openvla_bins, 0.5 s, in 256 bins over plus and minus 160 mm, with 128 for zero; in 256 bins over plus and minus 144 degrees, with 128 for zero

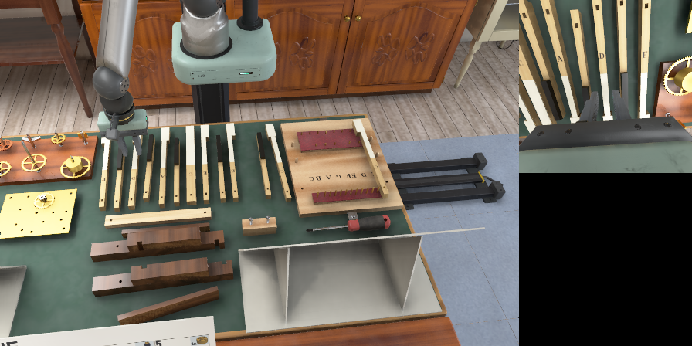R -334 -60 1133, -2 64 77, -99 8 -9, 24. Base. Camera 891, 2 -64 -76

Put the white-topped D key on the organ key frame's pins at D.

128 142 142 128 128 128 56 128 128 128
